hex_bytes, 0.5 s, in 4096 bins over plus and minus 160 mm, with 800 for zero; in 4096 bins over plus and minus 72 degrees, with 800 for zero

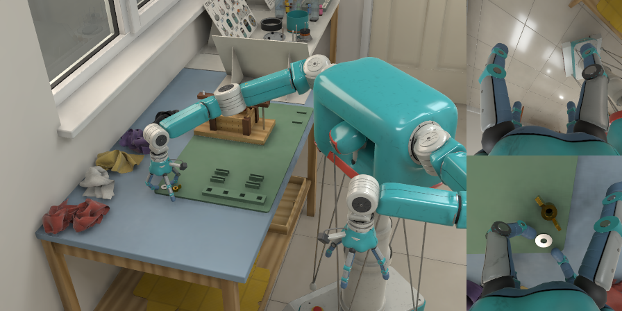R -314 1214 1585, 0 100 0, -91 0 -42, 36, tips 0 -24 111, 96 0 108, 0 25 111, -93 0 111. L 239 1007 976, 0 100 0, -84 0 54, 126, tips 0 73 123, 73 0 123, 0 -73 123, -73 0 123. Base. Camera 1224, -3 57 82, 100 6 0

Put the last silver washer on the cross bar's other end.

8017FB821800800800B62800800800800800800800800800800800800800800800800800800000800800800800800800800800800800800800800800800
